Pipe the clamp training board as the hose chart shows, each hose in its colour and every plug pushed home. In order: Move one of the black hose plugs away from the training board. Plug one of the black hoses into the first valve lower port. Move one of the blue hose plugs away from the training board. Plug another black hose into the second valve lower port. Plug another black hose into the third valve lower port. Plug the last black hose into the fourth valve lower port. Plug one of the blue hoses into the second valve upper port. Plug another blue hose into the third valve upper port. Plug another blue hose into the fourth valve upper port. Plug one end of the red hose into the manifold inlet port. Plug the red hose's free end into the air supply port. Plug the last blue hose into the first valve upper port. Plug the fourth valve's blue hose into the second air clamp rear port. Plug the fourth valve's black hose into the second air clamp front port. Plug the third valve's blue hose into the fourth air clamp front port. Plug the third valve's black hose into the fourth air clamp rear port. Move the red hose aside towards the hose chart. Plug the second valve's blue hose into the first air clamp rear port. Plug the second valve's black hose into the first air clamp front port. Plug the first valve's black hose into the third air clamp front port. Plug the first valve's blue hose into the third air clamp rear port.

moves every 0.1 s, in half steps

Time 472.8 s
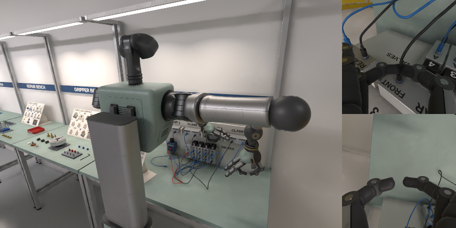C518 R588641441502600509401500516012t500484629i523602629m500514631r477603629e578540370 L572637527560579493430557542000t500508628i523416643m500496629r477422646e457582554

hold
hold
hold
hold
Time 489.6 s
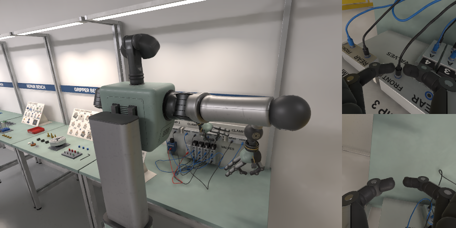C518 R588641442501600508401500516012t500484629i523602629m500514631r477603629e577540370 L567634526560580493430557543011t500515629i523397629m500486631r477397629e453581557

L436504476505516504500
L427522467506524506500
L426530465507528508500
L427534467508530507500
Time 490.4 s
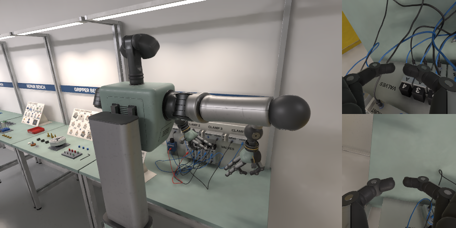C518 R588641442501600508401500516012t500484629i523602629m500514631r477603629e577540370 L536646515547586482449544574011t500515629i523397629m500486631r477397629e437584563

L428534494508532507500e467494511
L428532499508532507500
L428530501508532507500
L429530503511532508500
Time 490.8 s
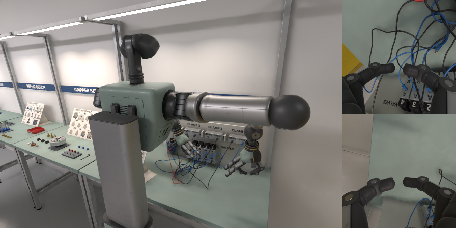C518 R588641442501600508401500516012t500484629i523602629m500514631r477603629e577540370 L521654514538590478466536587011t500515629i523397629m500486631r477397629e429584565

L430530506511532508500
L431530511510532506500
L432532513512530505500
L432532513514532504500
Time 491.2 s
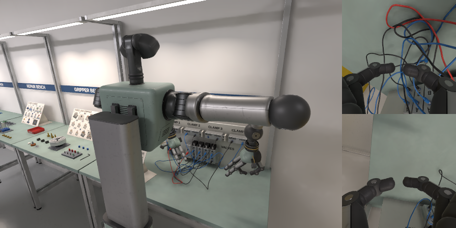C518 R588641442501600508401500516012t500484629i523602629m500514631r477603629e577540370 L506661517529593478487526596011t500515629i523397629m500486631r477397629e421583567

L434532513513532502500
L437534519512532500500
L442536523512532500500
L446538526512530500500
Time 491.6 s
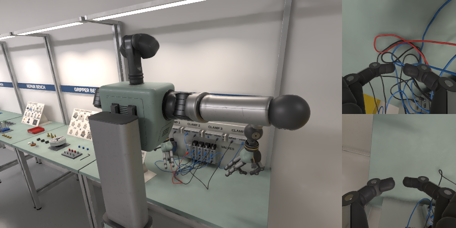C518 R588641442501600508401500516012t500484629i523602629m500514631r477603629e577540370 L492669521523596481511517598011t500515629i523397629m500486631r477397629e412583567

L448542531512530498500
L453542535511530496500e459496500
L464542534509526495500
L472540527508522493500
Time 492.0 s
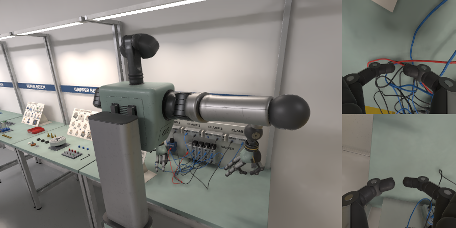C518 R588641442501600508401500516012t500484629i523602629m500514631r477603629e577540370 L483678528521596484533508594011t500515629i523397629m500486631r477397629e404583567

L481538515504514495500
L490530508
L496518500
L497504499502500499500
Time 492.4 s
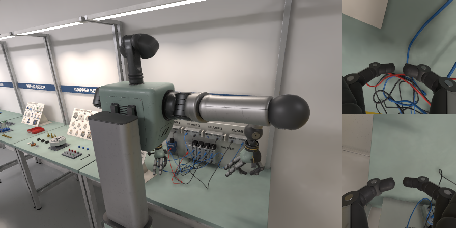C518 R588641442501600508401500516012t500484629i523602629m500514631r477603629e577540370 L481685531522596485538506592011t500515629i523397629m500486631r477397629e401585566

hold
hold
hold
hold
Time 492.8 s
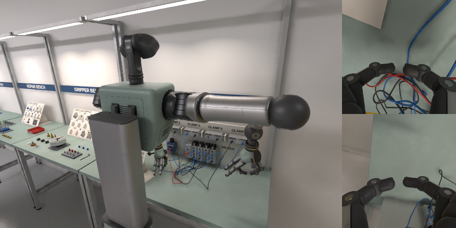C518 R588641442501600508401500516012t500484629i523602629m500514631r477603629e577540370 L481685531522596485539505592011t500515629i523397629m500486631r477397629e401585566

hold
hold
L502508504500506500500
L504516507500514500500
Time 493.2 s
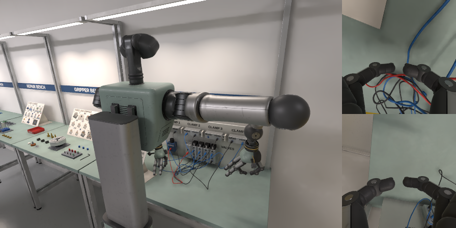C518 R588641442501600508401500516012t500484629i523602629m500514631r477603629e577540370 L481686531522596485540505591011t500515629i523397629m500486631r477397629e402586566

L505522509500518500500
L504524511500518500500
L502528508500516500500
L501530506500512500500
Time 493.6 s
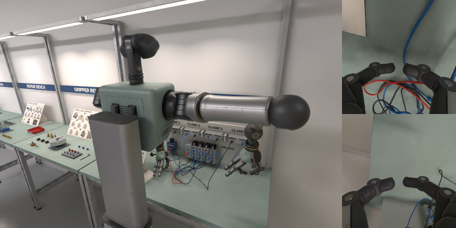C518 R588641442501600508401500516012t500484629i523602629m500514631r477603629e577540370 L483691533520596482552505585011t500515629i523397629m500486631r477397629e405587565

L499524503
L498518501
L497516499
L496514497
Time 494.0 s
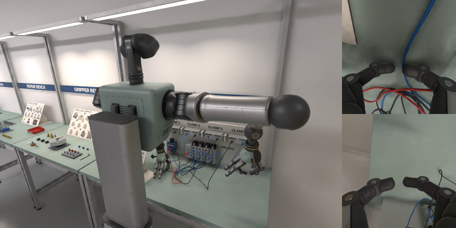C518 R588641442501600508401500516012t500484629i523602629m500514631r477603629e577540370 L483695534519596482554505584010t500514628i523397629m500486631r477397629e407589564

L494512497
L494512497i500501501m500502500
Lt500499501i500504504m500505498r500503502
Lt500497500i500506505m500508497r500506505
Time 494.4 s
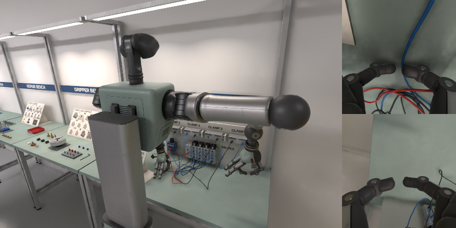C518 R588641442501600508401500516012t500484629i523602629m500514631r477603629e578540370 L484696534520596482554504584007t500513626i523398629m500489629r477398630e407589564

Lt500496500i500506505m500509496r500506505
Lt500492498i500506505m500513493r500506505
Lt500492498i500506505m500513493r500506505
Lt500492497r500507505
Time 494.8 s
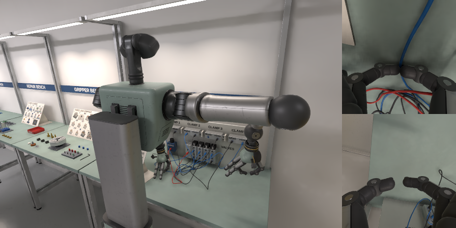C518 R588641442501600508401500516012t500484629i523602629m500514631r477603629e577540370 L484696534519596482554505584000t500510625i523398630m500494627r477405636e407589564

Lt500491497i500506505m500514492r500507505
hold
Li500506505m500514491r500504503
Lt500490496m500515491r500502501
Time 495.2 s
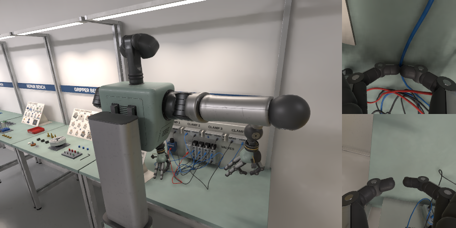C518 R588641442501600508401500516012t500484629i523602629m500514631r477603629e577540370 L483696534519596482554505584000t500510625i523399631m500494628r477411640e407589564

Lr500501500
L494508497i500506505r500499500
L493500499496500502500i500506505
L489492501495496503500i500506505
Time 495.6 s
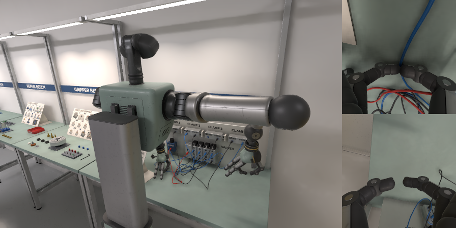C518 R588641442501600508401500516012t500484629i523602629m500514631r477603629e577540370 L483696534518596480554507584000t500510627i523401633m500495629r477413641e407589564

L488482507493492504500t500489495i500506505m500516489r500501500
L486474512490488506500t500490495i500506505m500515490r500503502
L482476517488484507500t500494497i500507505m500510494r500505503
L478484519490480506500t500495498m500508496
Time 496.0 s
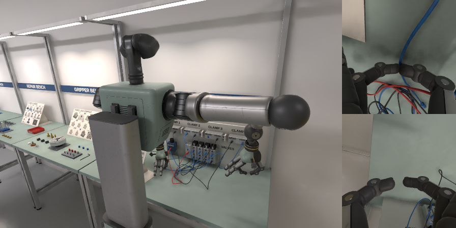C518 R588641442501600508401500516012t500484629i523602629m500514631r477603629e577540370 L480691536516595475546515587000t500509628i523409639m500494630r477414642e405587565

L476492522491478505500m500509495r500501501
L476494522490478503500r500501500
L474494528492476502500r500499499
L475494530494476501500r500498499e470488500
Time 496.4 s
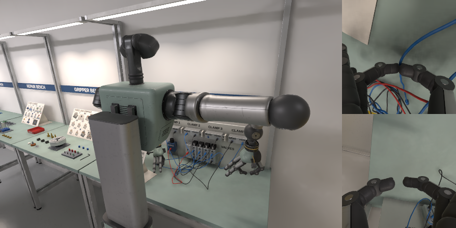C518 R588641442501600508401500516012t500484629i523602629m500514631r477603629e577540370 L476690542518594471530523593000t500509628i523412641m500494631r477417643e398585565

L475494534496476500500r500501500
L476492539498476501500r500501501
L475490541500476500500r500500499
L474488544502476499500r500500499
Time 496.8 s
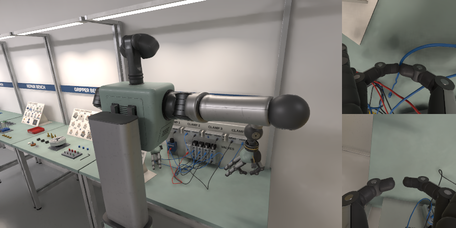C518 R588641442501600508401500516012t500484629i523602629m500514631r477603629e577540370 L471688550523594473512525596000t500509629i523412641m500494631r477416643e391582565

L468482545503478501500r500499499
L464474547504482503500r500503502
L463464545504488503500r500505502
L462458539504492503500r500504502
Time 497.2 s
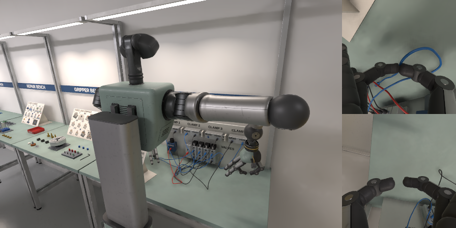C518 R588641442501600508401500516012t500484629i523602629m500514631r477603629e577540370 L464683561525594478498523597000t500509629i523412641m500494631r477418644e382578564

L463450532502494503500
L469444526502496503500t500494497r500502501
L476438515502500503500m500510494
L483434507501500506500m500509494
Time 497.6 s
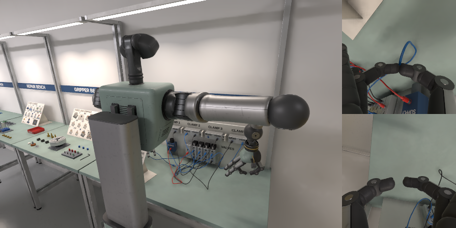C518 R588641442501600508401500516012t500484629i523602629m500514631r477603629e577540370 L457670567524595481495521598000t500508629i523412641m500494631r477421645e375570563

L489430501499500507500t500493496m500511493e494466506
L495430496498502505500t500492495i500499499m500513491e497464506
L501428493498502505500t500491494m500515490
L501430490t500490493i500501500m500517488
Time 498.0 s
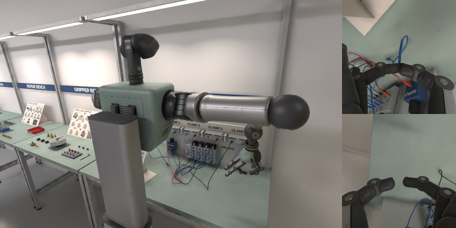C518 R588641442501600508401500516012t500484629i523602629m500514631r477603629e577540370 L456655566519596481495521598000t500508629i523412640m500494631r477422645e374563564

L504432486500500504500t500488492i500503502m500518487
L507430487500502504500t500489493i500505503m500517488e509466509
L507436487t500488492m500518487e514454513
L506446490499500503500t500489492i500502501m500517487e512454509
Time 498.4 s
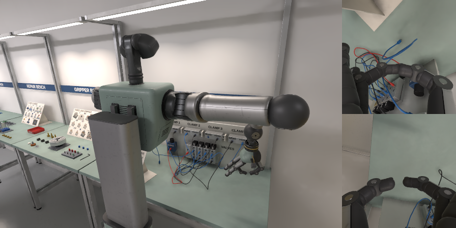C518 R588641442501600508401500516012t500484629i523602629m500514631r477603629e577540370 L457640564517597481495520598000t500506628i523416643m500497629r477422645e375555566

L504460491i500501500e508468507
L502470492t500489493i500501500e505476504
L498486497498500501500i500502501
L497494499i500503501
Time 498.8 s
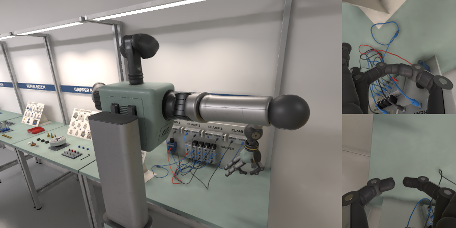C518 R588641442501600508401500516012t500484629i523602629m500514631r477603629e577540370 L458634562515597481494521598000t500507628i523417643m500496630r477422645e376550566

Li500503501
Lt500489492i500503501m500518487
Lt500492494i500505502m500515490r500503501
Lt500496496i500507503m500509494r500506502
L503504496502498499500t500498497i500503502m500506495r500502501
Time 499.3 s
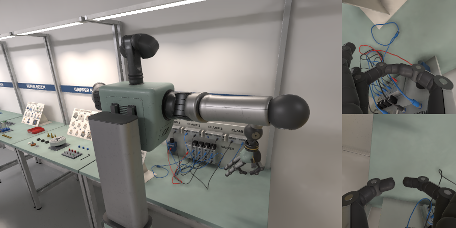C518 R588641442501600508401500516012t500484629i523602629m500514631r477603629e577540370 L458634562515597480494521598000t500507628i523423645m500496630r477424646e376550566

L509514495503496501500t500503498i500489495m500499498r500489495e515494506
L517526490504494503500t500509500i500481490m500490501r500476486e527494512
L528536485506490503500t500510501i500477485m500488502r500480488e537506518
L532552475506490506500r500487491e552520519
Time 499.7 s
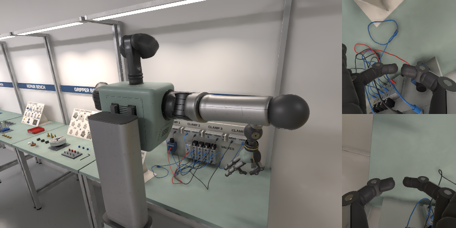C518 R588641442501600508401500516012t500484629i523602629m500514631r477603629e577540370 L462640561514598484489518598008t500514628i523408638m500488630r477407637e381550568

L534568463505492509500t500504501i500489491m500496501r500490492
L531580453502496508500t500501501
L526584447500500509500m500501500
L520580445499502510500t500499500
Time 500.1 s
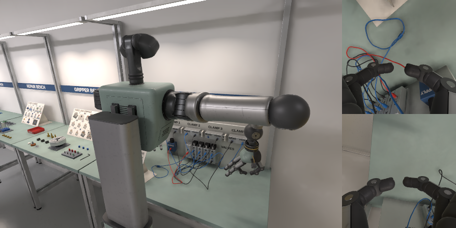C518 R588641442501600508401500516012t500484629i523602629m500514631r477603629e577540370 L469657551508599485484516598016t500518629i523398629m500484631r477398630e396559572

L518578442498502508500
L518576437498504508500t500499500m500501500
L520574432498504508500t500499500
L524562427501500506500t500499500
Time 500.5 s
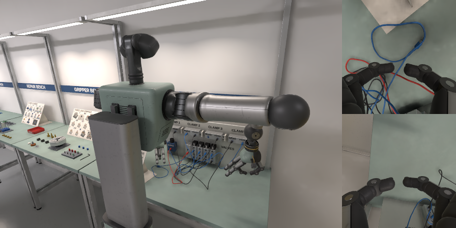C518 R588641442501600508401500516012t500484629i523602629m500514631r477603629e577540370 L474674538500599483486517598014t500517629i523398629m500485631r477397629e411571571

L528548418502498503500t500498500m500501499
L528532418505496502500
L524520423507494501500t500499500m500501500
L517518445504494500500
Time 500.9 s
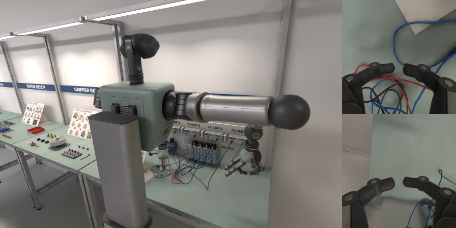C518 R588641442501600508401500516012t500484629i523602629m500514631r477603629e577540370 L480682521498599486482513597012t500515629i523398629m500486630r477397629e425581567

L508524473
L500522491
L497510499
L496502500502500499500
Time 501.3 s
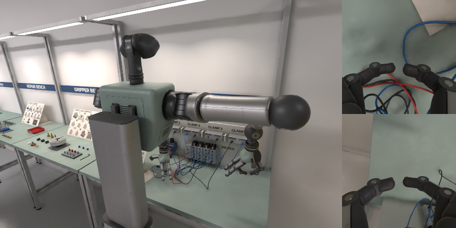C518 R588641442501600508401500516012t500484629i523602629m500514631r477603629e577540370 L481686517499599487481513597011t500515629i523398629m500486631r477397629e428585565

hold
hold
L497510499500502500500
L497522502500504500500
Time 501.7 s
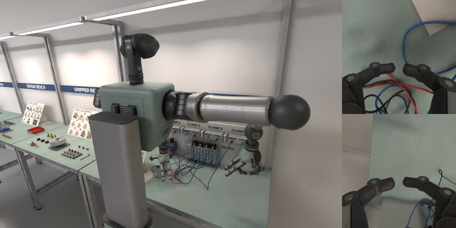C518 R588641442501600508401500516012t500484629i523602629m500514631r477603629e577540370 L481687517499599488481512597011t500515629i523398629m500487631r477397629e428586565

L495530503500506500500
L495532503
L496526500499502498500
L497520499
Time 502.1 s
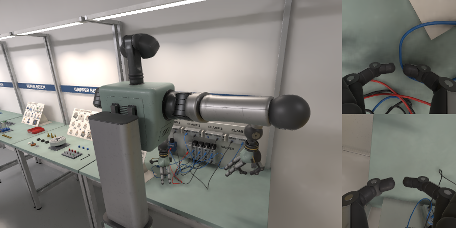C518 R588641442501600508401500516012t500484629i523602629m500514631r477603629e577540370 L481694518498599487484512598011t500515629i523398629m500487631r477397629e428589563

L497516499
L499512498
L498508497
Lt500502503
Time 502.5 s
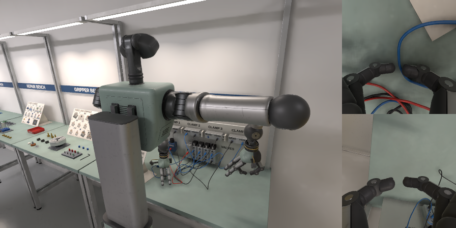C518 R588641442501600508401500516012t500484629i523602629m500514631r477603629e577540370 L481696518499599488484512598010t500514627i523398629m500487631r477397629e428590563

hold
Lt500502504
Lm500501500
Lt500499503m500505500
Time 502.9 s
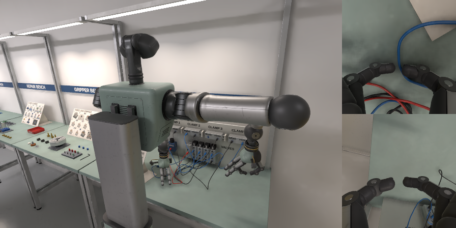C518 R588641442501600508401500516012t500484629i523602629m500514631r477603629e577540370 L481696518499599488484512598009t500513627i523398629m500487631r477397629e428590563

Lt500498502
Lt500498502m500505500
Lt500498502m500505500
Lt500498502m500504500
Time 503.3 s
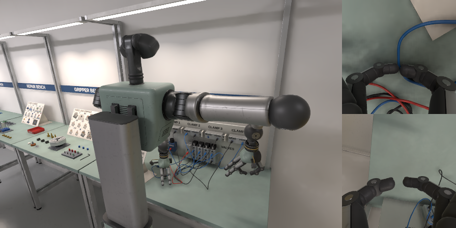C518 R588641442501600508401500516012t500484629i523602629m500514631r477603629e577540370 L481696518499599488484512598000t500510627i523398629m500493630r477397629e428590563

Lm500504500
Lt500498502m500505500
Lt500498502
Lt500501501m500502499
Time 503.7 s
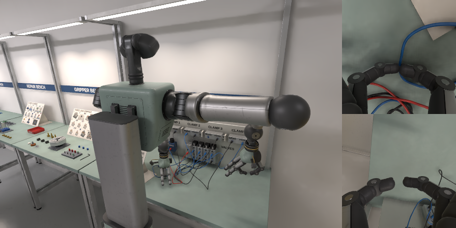C518 R588641442501600508401500516012t500484629i523602629m500514631r477603629e577540370 L481696518499599488484512598000t500509628i523398629m500494631r477397629e428590563

Lt500496498i500504503m500510494r500504504
Lt500491495i500506505m500517489r500506505
Lt500490494i500506505m500519486r500506505
Li500506505m500519487r500506505
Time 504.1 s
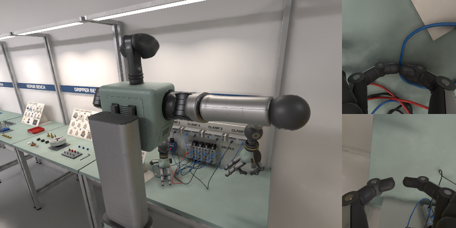C518 R588641442501600508401500516012t500484629i523602629m500514631r477603629e577540370 L481696518499599487484512598000t500509627i523403634m500494630r477403634e428590563

Li500506505r500506505
Li500507505r500507505
Li500507504r500506504
Li500507504
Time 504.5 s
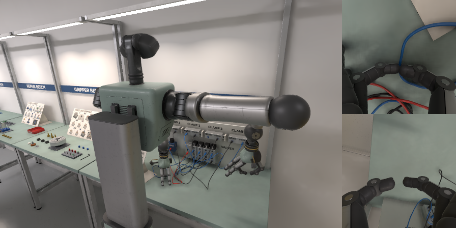C518 R588641442501600508401500516012t500484629i523602629m500514631r477603629e577540370 L481696518499599487484512598000t500509627i523412639m500494630r477410639e428590563

L495496491498498501500i500507504r500505503
L495486482496496500500i500507504r500505503
L497474470493496499500t500489494i500507504m500519486r500505503
L497464458493496499500i500506503r500504502
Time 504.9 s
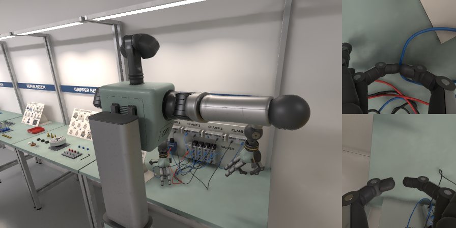C518 R588641442501600508401500516012t500484629i523602629m500514631r477603629e577540370 L481692513499599484482516597000t500509628i523419644m500495631r477415642e427590563

L498464442496496500500
L497468429497496502500m500520485r500502501
L497466424499498503500t500489493r500503501e542506486
L499462428e551500485
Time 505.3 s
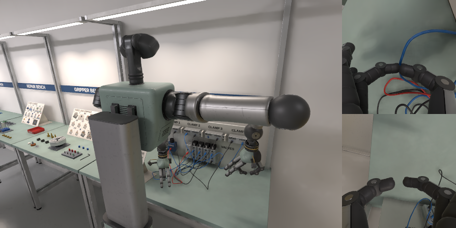C518 R588641442501600508401500516012t500484629i523602629m500514631r477603629e577540370 L480685498498598482479517596000t500509628i523422645m500495631r477419644e432591561

L502452437501502502500t500488493e557490487
L504442445503506501500r500503501e571464493
L509432454503510498500e585434496
L511428462503514496500t500488492e587414495
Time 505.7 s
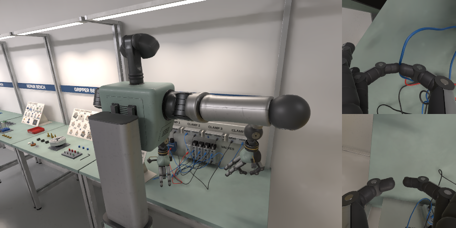C518 R588641442501600508401500516012t500484629i523602629m500514631r477603629e577540370 L482671487498599484485515598000t500509629i523422645m500494632r477422645e447583559

L515428469504518495500m500521484e583412488
L519434471504520495500e567432481
L526438472503522494500e561428478
L528444473502524492500e556428473
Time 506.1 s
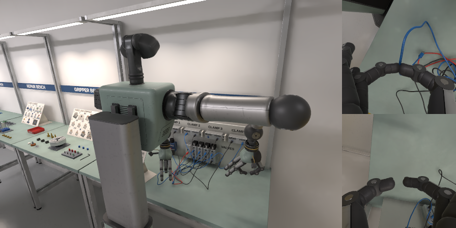C518 R588641442501600508401500516012t500484629i523602629m500514631r477603629e577540370 L487657481500599488501512599000t500509629i523422645m500495632r477422645e463566555

L530452476501526493500e543444474
L533460477501526493500
L538470477501526493500
L541480475500526491500
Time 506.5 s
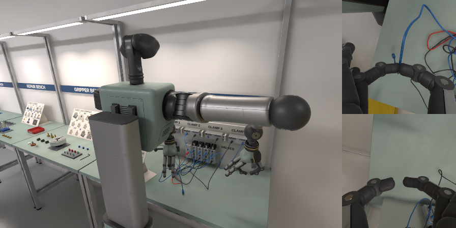C518 R588641442501600508401500516012t500484629i523602629m500514631r477603629e577540370 L495650475503599488522511597000t500509629i523422645m500495632r477422645e471556550

L543490474498526492500
L545496478498526492500
L543502479498524492500e515512482
L537504480498522492500e512520484
